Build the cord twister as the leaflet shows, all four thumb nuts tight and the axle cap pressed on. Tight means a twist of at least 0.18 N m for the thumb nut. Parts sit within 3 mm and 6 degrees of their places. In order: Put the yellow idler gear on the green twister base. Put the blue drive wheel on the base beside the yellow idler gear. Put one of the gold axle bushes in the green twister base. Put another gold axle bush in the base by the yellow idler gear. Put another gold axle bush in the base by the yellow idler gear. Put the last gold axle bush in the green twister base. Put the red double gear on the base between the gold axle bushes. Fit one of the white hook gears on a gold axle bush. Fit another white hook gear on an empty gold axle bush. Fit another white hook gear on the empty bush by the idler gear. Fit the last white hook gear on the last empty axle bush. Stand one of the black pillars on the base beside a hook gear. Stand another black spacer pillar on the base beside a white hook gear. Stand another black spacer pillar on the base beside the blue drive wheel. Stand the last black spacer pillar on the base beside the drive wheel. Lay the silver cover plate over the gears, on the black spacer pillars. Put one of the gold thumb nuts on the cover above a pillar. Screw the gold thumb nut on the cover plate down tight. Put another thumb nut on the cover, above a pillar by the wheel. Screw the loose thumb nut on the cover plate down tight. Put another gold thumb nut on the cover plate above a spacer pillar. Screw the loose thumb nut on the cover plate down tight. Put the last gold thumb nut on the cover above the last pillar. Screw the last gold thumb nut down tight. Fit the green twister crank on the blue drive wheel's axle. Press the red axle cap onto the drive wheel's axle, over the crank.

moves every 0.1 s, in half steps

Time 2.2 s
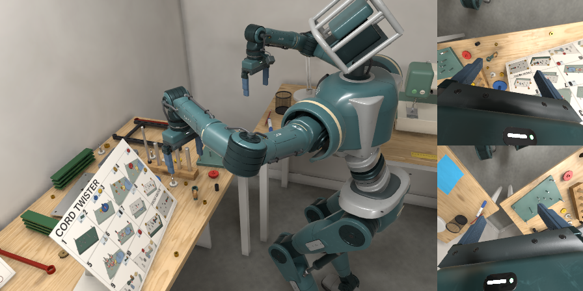C532 R527647578500600500432500426110e586618617 L465658480500600501432501426110e509610418

hold
R500496500 L500496500
R500486500e500486500 L500486500e500486500
R500474500e500474500 L500474500e500472500
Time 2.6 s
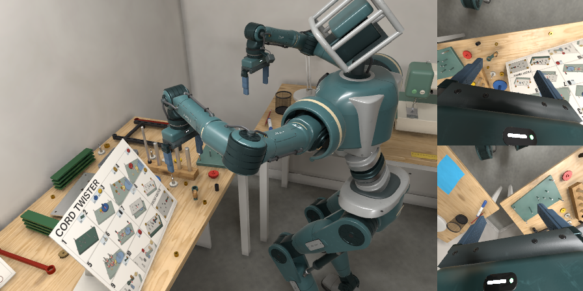C532 R527645578500600500432500426110e586617617 L465655480500600501433501426110e509609418

R500464500e500464500 L500464500e500462500
R500454500e499456499 L500454500e500458500
R500446500e500450497 L500446500e500454500
R501454499e500454500 L500454500e500456500
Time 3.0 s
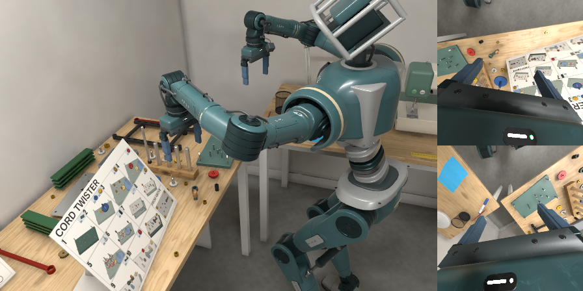C532 R527634578500600500432500426110e585607617 L465645479500600501433501426110e509600418

R500458500e500458500 L500458500e500458500
R499458501e500460500 L500458500e500460500
R500458500e500458500 L500458500e500458500
R501460499e500458500 L500460500e500458500
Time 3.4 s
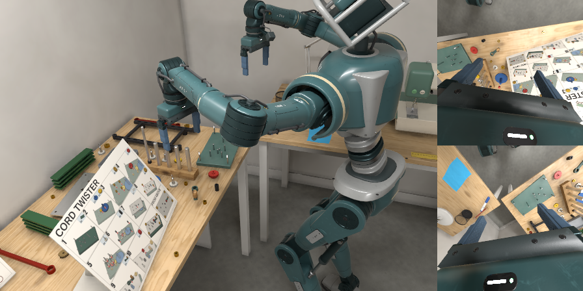C532 R527625578500600500432500426110e585598617 L465636479500600501433501426110e509590418

R500460500e500460500 L500460500e500460500
R500462500e500462500 L500462500e500462500
R500462500e500462500 L500462500e500462500
R500462500e500462500 L500462500e500462500
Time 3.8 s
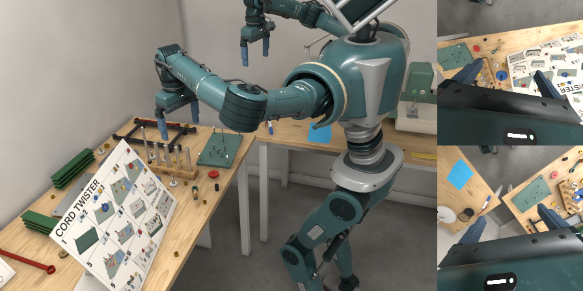C532 R527616578500600500432500426110e585589617 L465627479500600501433501426110e509582418

R500460500e500462500 L500462500e500460500
R500462500e500462500 L500462500e500460500
R500470500e501466501 L500468500e499464499
R500480500e500474503 L500480500e499472499
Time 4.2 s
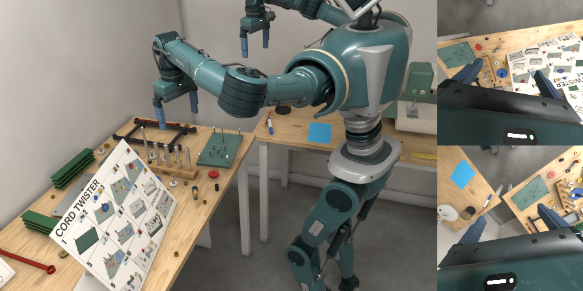C532 R527609578500600500432500426110e585581617 L465619479500600501433501426110e509573418

Re501488501
hold
hold
hold
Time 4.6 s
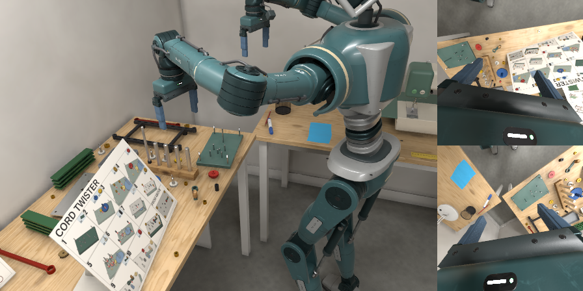C532 R527608578500600500432500426110e586580617 L465619479500600501433501426110e509572418

hold
B501501500
B507505500
B518512500
L496502501 B530520500
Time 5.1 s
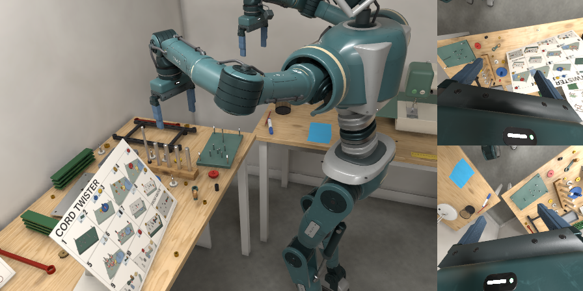C532 R524608578499600500432499426110e582579618 L462619480499600501433500426110e504572419

B540526500
B544529500
B545530500
B542529500
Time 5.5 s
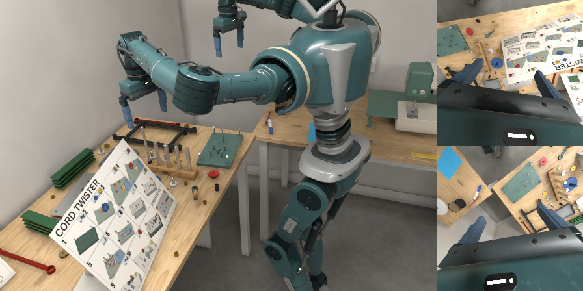C532 R501608582500600500432500426110e559579621 L439619484500600501433501426110e482572422

B535524500
B526518500
B515510500
hold
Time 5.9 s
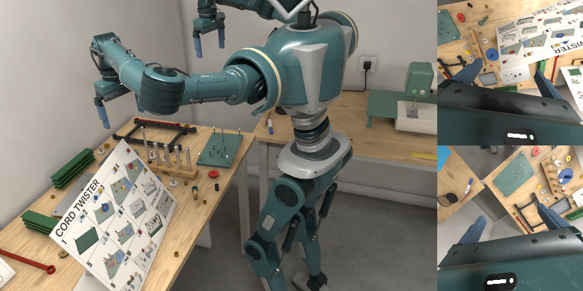C532 R485609584500600500432500426110e545579623 L424620486500600501433501426110e468572424

hold
hold
hold
hold
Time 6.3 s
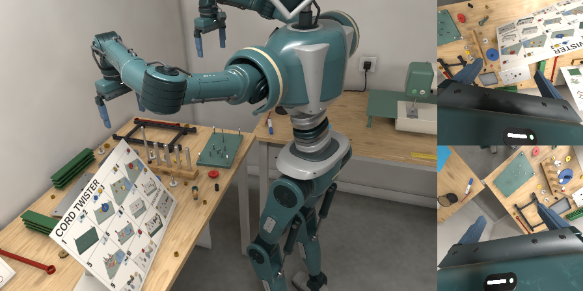C532 R486608584500600500432500426110e545579623 L425619486500600501433501426110e468572424

hold
hold
R506502503
R512506508e515492511
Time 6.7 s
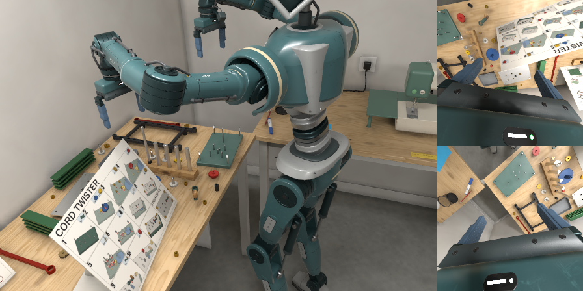C532 R487608584500600500432500426110e545580624 L425619486500600501433501426110e468572424

R521512514e530486518
R529518520e539484524
R540524529e553482531
R548530535e564482534
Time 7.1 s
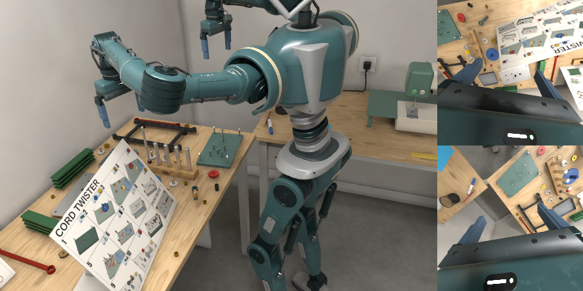C532 R493613589500600500432500426110e554576629 L425619486500600501433501426110e468572424

R556534541e568500535
R562538544
R566540545
R566540545
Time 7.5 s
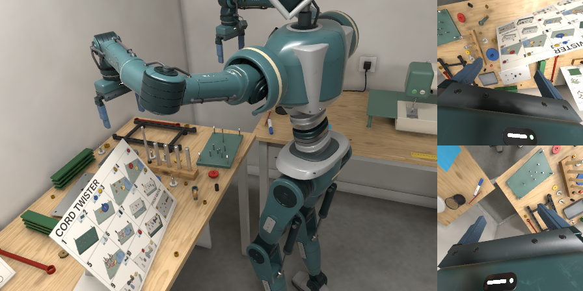C532 R506621598499600500432499426110e570579637 L425619486500600501433501426110e468572424

R565540544
R563542542
R563544539
R564548537
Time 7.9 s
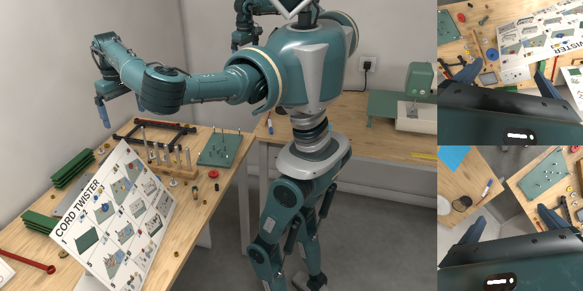C532 R521630607499600500432499426110e587586642 L425619486500600501433501426110e468572424

R562550532e579522503
R564552531
R564554528
R564558525
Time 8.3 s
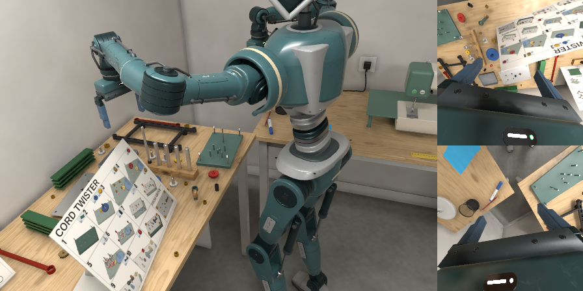C532 R535642614499600500432499426110e606592641 L425619486500600501433501426110e468572424

R563560524
R561562520
R562562517
R560562515
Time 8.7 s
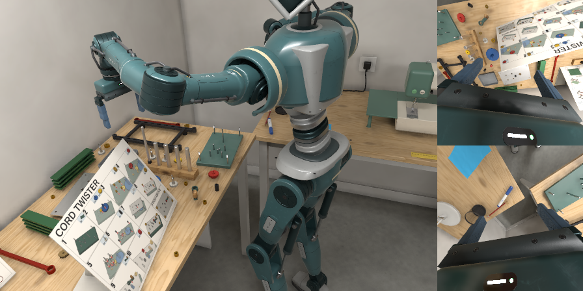C532 R549656619500600500432499426110e622597637 L425619486500600501433501426110e468572424

R559562511
R558562507
R552558506
R544552506
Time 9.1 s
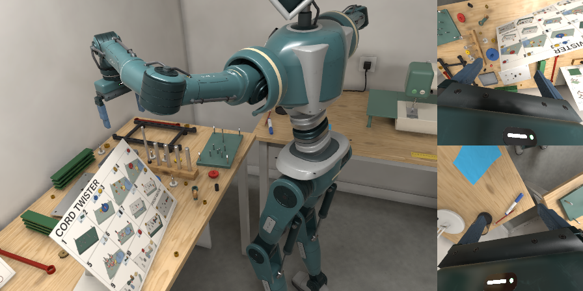C532 R561669621500600500432500426110e635599630 L425619486500600501433501426110e468572424

R537544504
R532536503
R521524502
R513516502
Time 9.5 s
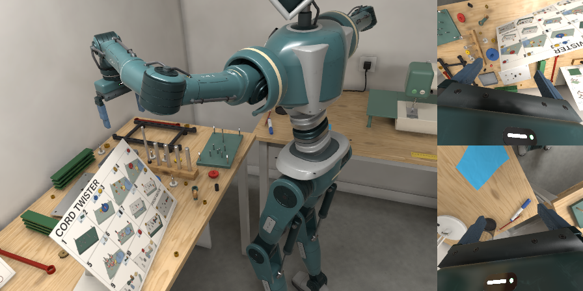C532 R568678621500600500432500426110e640599627 L425619486500600501433501426110e468572424

hold
hold
R500500500
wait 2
L500502500
L500506500501498499500
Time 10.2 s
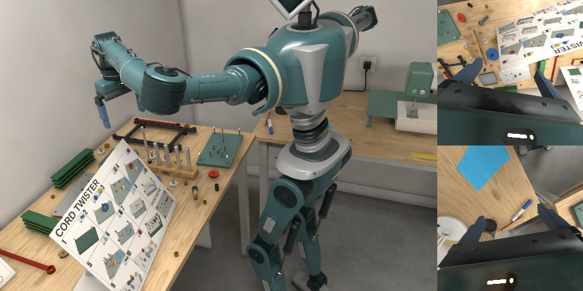C532 R569679622500600500432500426110e640599627 L425619486500600501433501426110e468572424

L500512503504496496500
L501516504509494495500e495528494
L502522509510492493500e492540491
L504528516512492492500e489544497
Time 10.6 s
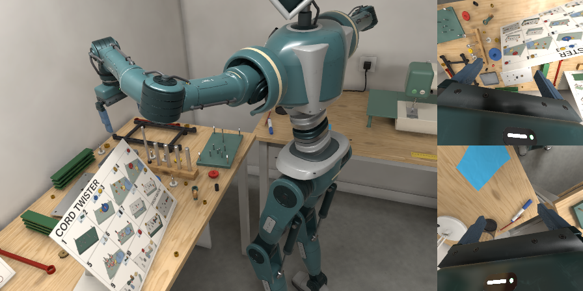C532 R569679622500600500432500426110e640598627 L425623487504600507436508424110e467577423

L505532523512492489500e486548499
L506534530513494488500e481554503
L508536541513494488500e477556510
L512538554513496485500e472558520
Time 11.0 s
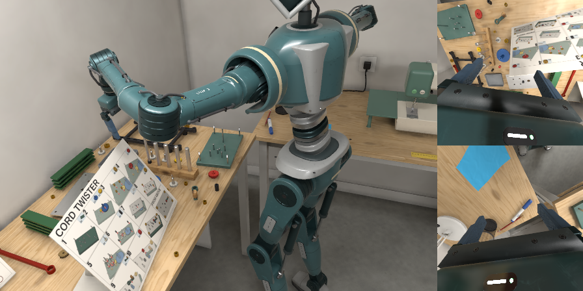C532 R569679621500600500432500426110e640598627 L426630493512598517441521422110e463589424

L516534564513500485500e468558530
Re500500500 L518528573510502488500e464552538
L521522584509504489500e460546548
L526514593507508490500e456536559
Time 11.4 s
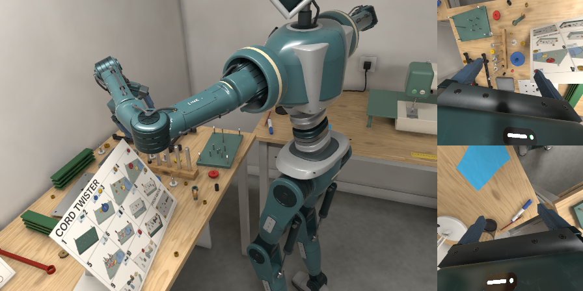C532 R569679621500600500432500426110e640599627 L430637510522594525443533425110e455601433

L530508595503510492500e456526568
L533500595500512497500e457514575
L534494593499514501500e460500578
L536490589496514504500e464488579
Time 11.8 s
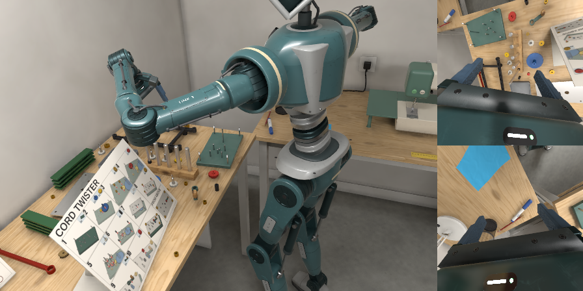C532 R569678622500600500432500426110e640599627 L436637528527593523439535429110e445604449

L535486582493514507500e468476581
L532482571491512511500e474468578
L530480562491512514500e480460573
Re500502500 L525480553491510517500e487456566
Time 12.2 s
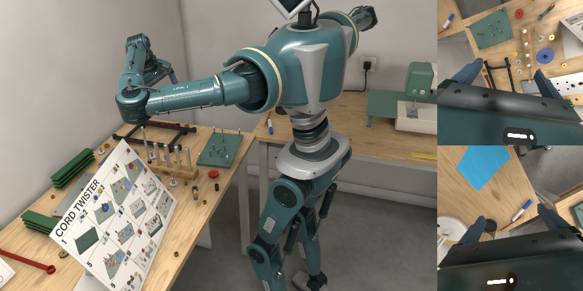C532 R569679622500600500432500426110e640599627 L445633547522597513428525435110e439597467

L519480545489508518500e493452561
L517480536491506517500e498454554
L513482529492504518500e501456543
L509486522494502517500e503460536
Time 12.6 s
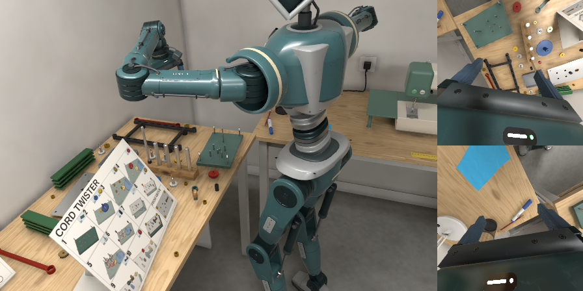C532 R569678622500600500432500426110e640599627 L449629555509600505423510437110e439587479

L505488517494502514500e504468528
L502490511495502510500e505476520
L501492507497502506500e504484513
hold
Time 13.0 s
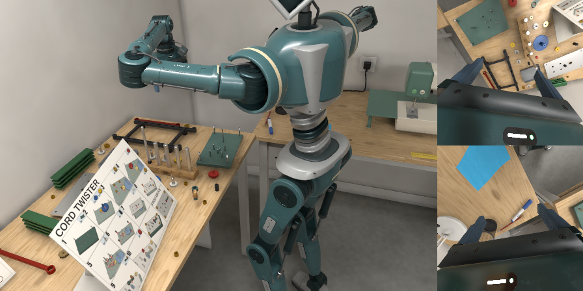C532 R569679622500600500432500426110e640599627 L450627558501600501422501438110e440581484

hold
L500500500
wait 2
L500506500500500500460
L499516501500500500460
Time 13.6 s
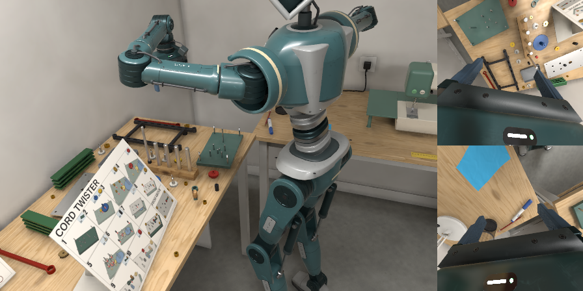C532 R569679622500600500432500426110e640599627 L450627558500600501422501438109e440581484

L497528500500500500460
L497540500500500500460
L494554500500500500460
L493566501500500500462
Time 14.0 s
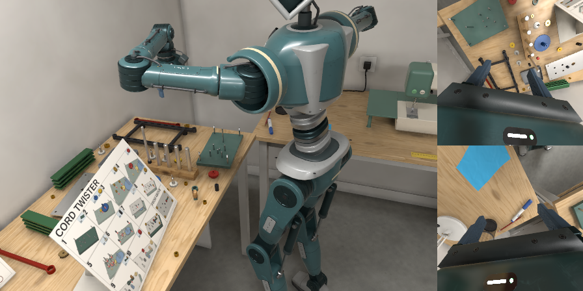C532 R569679622500600500432500426110e640599627 L449636558500600501422501438073e439585484

L493576501
L494584503e497532503
L493586501e498530504
L493588501e498532504
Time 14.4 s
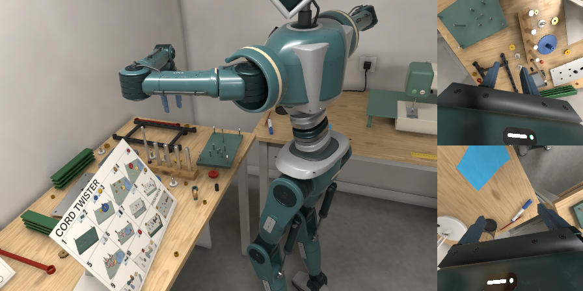C532 R569679622500600500432500426110e640598627 L447654559500600501422501438044e438593484

L493586501
L491584502
L491588502
L494590503
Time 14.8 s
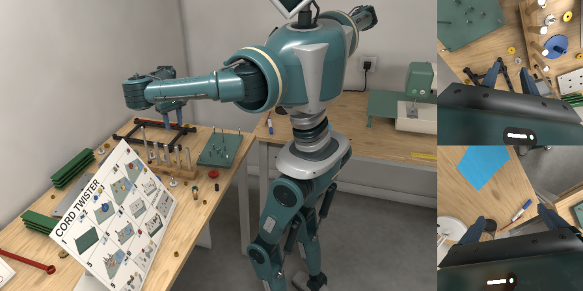C532 R569679622500600500432500426110e640598627 L445674559501600501422501438044e439601486

L496588501
L496586501e505534514
L494580500e506530516
L496570498
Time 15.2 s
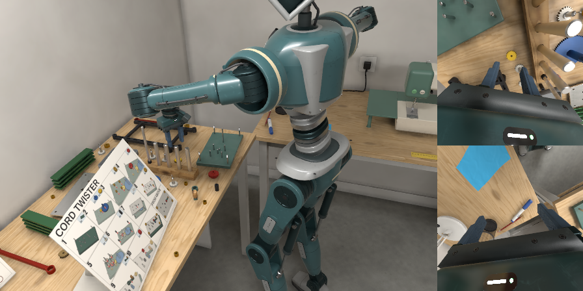C532 R569679622500600500432500426110e641599626 L444693559501600501422501438044e440610490

L496558498
L499544499
L500530500
L500518500
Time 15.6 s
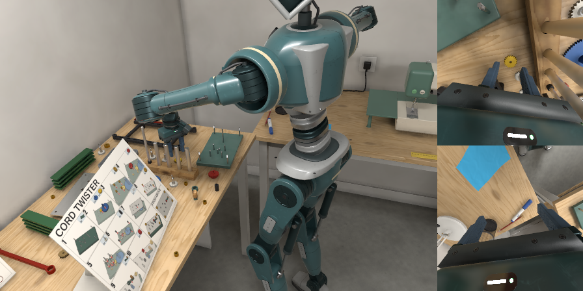C532 R569679622500600500432500426110e640599627 L444703559501600501422501438044e442615492

L500508500
hold
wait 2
L500502500
L500504500500498500500
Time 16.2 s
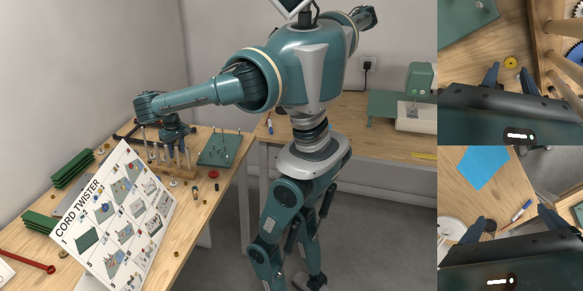C532 R569679622500600500432500426110e640599627 L444704559500600501422501438044e442616492

L500508500
L500510500500498500500
L499510499500498500500
L500510497500498500500
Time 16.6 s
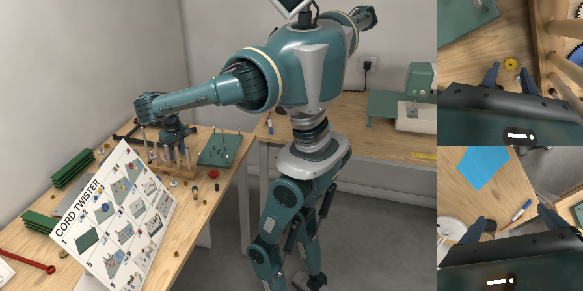C532 R569679622500600500432500426110e640599627 L444706559500600501423501437044e442617492

L501512499500498500500
L500512500500496500500
L499510499
L499510499501498501500
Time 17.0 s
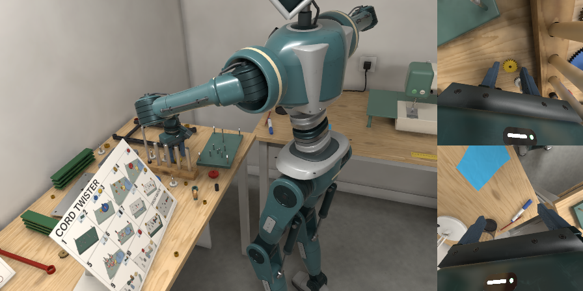C532 R569679622500600500432500426110e640599627 L444709559500600501424501435044e443618493

L500512500
L500512500500498500500
L500508500
L500506500500498500500
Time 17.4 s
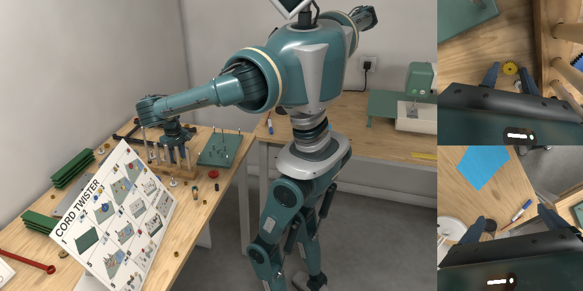C532 R569679622500600500432500426110e640599627 L444711559500600501425501434044e443620493

hold
hold
hold
L500500500500500500495
hold
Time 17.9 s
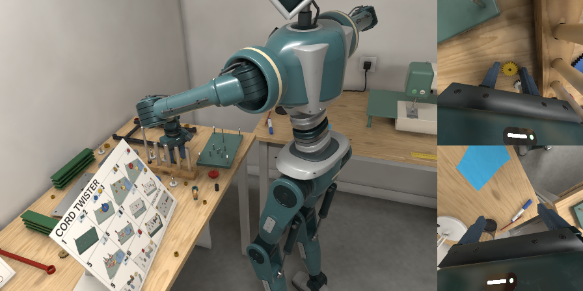C532 R569679622500600500432500426110e640599627 L444712559500600501425501434040e443620493

hold
L500500500500500500495
hold
L500500500500500500495
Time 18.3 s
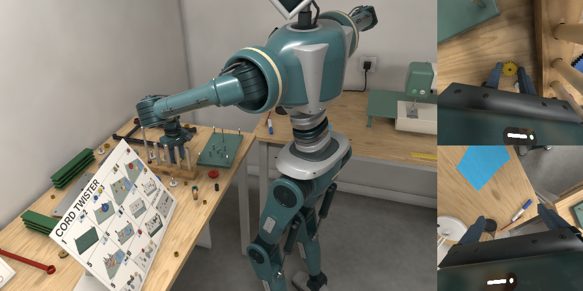C532 R569679622500600500432500426110e640599627 L444712559500600501425501434030e443620493

hold
L500500500500500500495
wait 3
L500500500500500500495
hold
hold
L501494499
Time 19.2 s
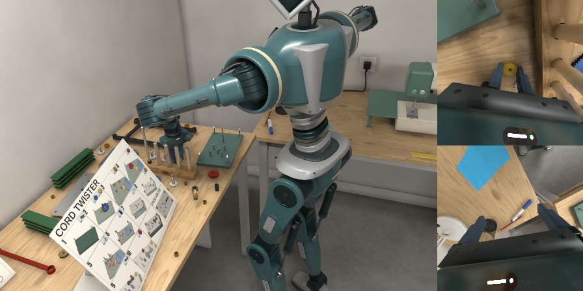C532 R569679622500600500432500426110e640599627 L444712559500600501425501434028e443620493

L501486499
L501474501
L501466501e493476495
L500456500
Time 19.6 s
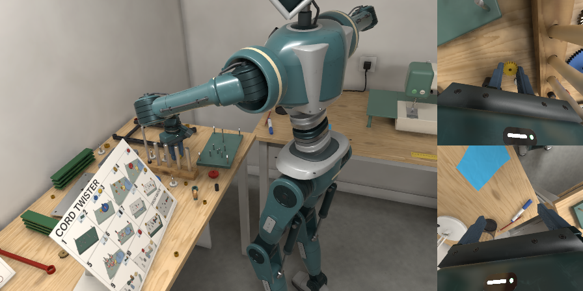C532 R569679622500600500432500426110e640598627 L444706559500600501425501434028e442617492

L503446500
L522444504499504499500
L544450509499508499500
L563470513500510500500
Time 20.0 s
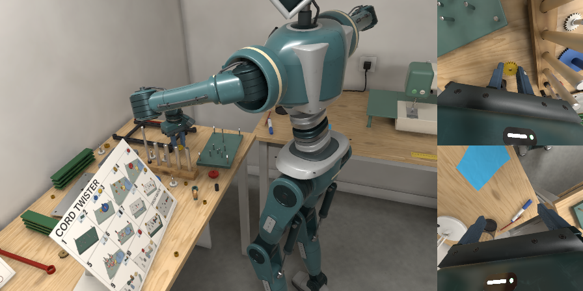C532 R569679621500600500432500426110e640598627 L449695560500600501423501436028e441611490

L576490515500512500500
L580498516500514500500e506502533
L583500519500514500500e507502540
L581498518500512500500e510506540
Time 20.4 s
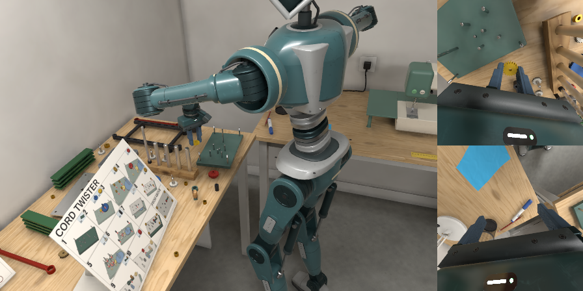C532 R569679622500600500432500426110e640599627 L466693563500600501417501444028e442612497

L580500516499512499500e512510540
L570506514500510497500e514512539
L559512514500506500500
L546514512500504500500
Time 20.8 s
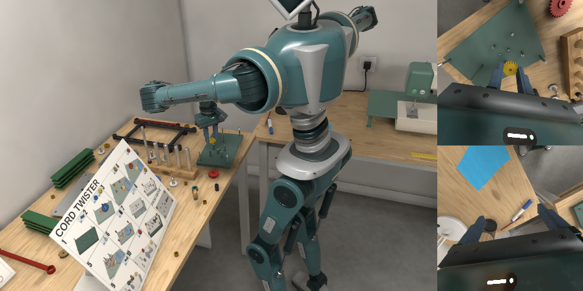C532 R569679622500600500432500426110e640599626 L482694566500600501414501450028e445614506

L534514510
L521512508
L514508506
L506504503
